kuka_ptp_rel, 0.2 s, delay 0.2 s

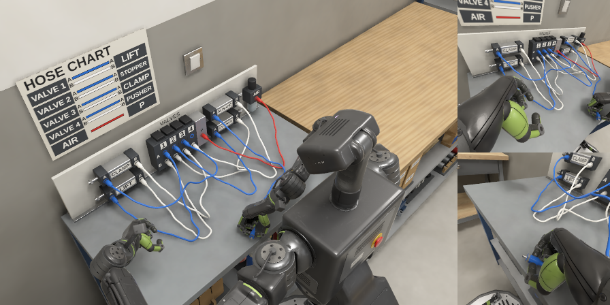R joints 70 27 -97 137 31 -64 95, 267 76 9, -23 37 -90, 85 53 0, 3, tips 18 31 106, 19 56 106, 6 44 72, -10 40 64, -21 39 58. L joints 82 100 -76 109 136 -60 -1, 359 345 180, -17 -65 -74, -97 25 0, 14, tips 17 -26 106, 17 -68 108, 6 -43 74, -10 -40 66, -22 -39 60. Torso joints 377. Base. Camera -284 616 1147, 55 -46 -70, -67 -74 -4

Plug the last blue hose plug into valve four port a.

R: PTP_REL {A1 0.53, A2 -0.10, A3 0.63, A4 0.39, A5 0.93, A6 -0.50, A7 0.09}
R: GRIP(0.0)
R: SET_thumb({thumb_x -0.4, thumb_y -3.1, thumb_z 1.8})
R: SET_index({index_x 0.2, index_y 2.2, index_z 2.1})
R: SET_middle({middle_x 0.0, middle_y -0.1, middle_z -1.5})
R: SET_ring({ring_x 0.1, ring_y -0.4, ring_z -0.9})
L: GRIP(14.5)
